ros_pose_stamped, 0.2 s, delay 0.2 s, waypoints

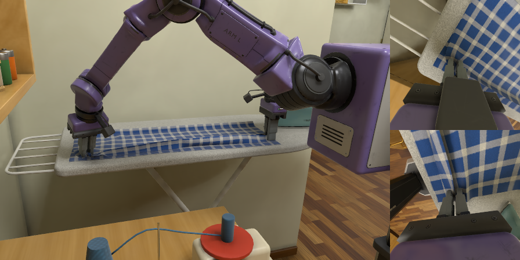R 414 87 894, -1 0 -100, 100 -3 -1, 11. L 417 680 898, 34 13 -93, 35 -94 0, 10. Camera -472 647 1256, 90 -30 -32, -30 -95 3
right_pose: {position: {x: 0.4139, y: 0.0869, z: 0.8942}, orientation: {x: -0.719, y: -0.695, z: 0.002, w: 0.002}}
right_gripper: {position: 0.0107}
left_pose: {position: {x: 0.4171, y: 0.6796, z: 0.8978}, orientation: {x: -0.967, y: -0.176, z: -0.181, w: 0.032}}
left_gripper: {position: 0.0105}

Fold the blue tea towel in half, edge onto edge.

right_pose: {position: {x: 0.3994, y: 0.0872, z: 0.8922}, orientation: {x: -0.720, y: -0.694, z: 0.001, w: 0.001}}
right_gripper: {position: 0.0315}
left_pose: {position: {x: 0.4113, y: 0.6940, z: 0.8958}, orientation: {x: -0.966, y: -0.176, z: -0.185, w: 0.034}}
left_gripper: {position: 0.0318}
